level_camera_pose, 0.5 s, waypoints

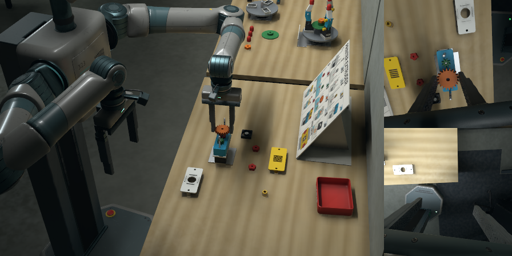R -236 970 1105, 0 100 0, -40 0 -92, 128. L 50 1209 1490, 0 100 0, -98 0 21, 53. Base. Camera 1333, -3 63 78, 100 5 0
R441743526500600500460500408128 L513802623500600500402500521053 B500500500

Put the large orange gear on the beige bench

L516789611500600500402500521041
